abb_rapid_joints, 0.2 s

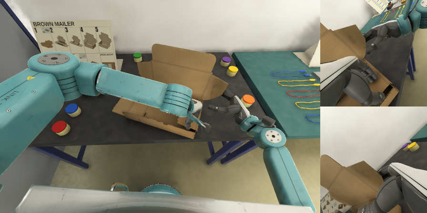R joints -3 23 2 108 97 -34 20, 476 -184 966, 26 96 0, 96 -26 -5, 73, tips 15 3 124, 21 90 126, 4 92 125. L joints 86 8 -99 107 46 -68 82, 388 -101 923, -14 -8 -99, -87 49 8, 37, tips 15 -21 124, 21 -72 125, 4 -74 126. Torso joints 322. Base. Head 4 54. Camera 136 5 1368, 58 4 -81, 7 -100 0
T_ROB_R: MoveAbsJ [-2.7,22.7,2.3,108.3,97.0,-34.2,19.9], vmax, fine, tool0;
T_ROB_R: g_MoveTo 72.9;
T_ROB_R: Set_thumb [15.4,2.8,124.3];
T_ROB_R: Set_index [21.2,89.9,125.6];
T_ROB_R: Set_middle [4.2,91.6,125.2];
T_ROB_L: MoveAbsJ [86.0,8.2,-99.0,107.5,46.5,-68.0,81.9], vmax, fine, tool0;
T_ROB_L: g_MoveTo 37.1;
T_ROB_L: Set_thumb [14.6,-21.2,124.4];
T_ROB_L: Set_index [20.9,-72.2,124.8];
T_ROB_L: Set_middle [4.2,-74.4,125.7];
Set_torso [321.9];
Set_base [0.0,0.0,0.0];
Set_head [3.8,54.2];

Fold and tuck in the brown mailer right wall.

T_ROB_R: MoveAbsJ [-4.5,24.4,7.4,106.9,103.3,-38.8,16.0], vmax, fine, tool0;
T_ROB_R: g_MoveTo 72.7;
T_ROB_R: Set_thumb [15.5,2.9,124.3];
T_ROB_R: Set_index [21.2,91.0,125.6];
T_ROB_R: Set_middle [4.0,90.9,124.9];
T_ROB_L: MoveAbsJ [85.9,8.4,-99.1,107.4,46.5,-67.8,81.9], vmax, fine, tool0;
T_ROB_L: g_MoveTo 38.6;
T_ROB_L: Set_thumb [14.8,-21.2,124.4];
T_ROB_L: Set_index [20.8,-73.0,124.8];
T_ROB_L: Set_middle [4.1,-77.0,126.7];
Set_base [0.1,0.1,0.0];
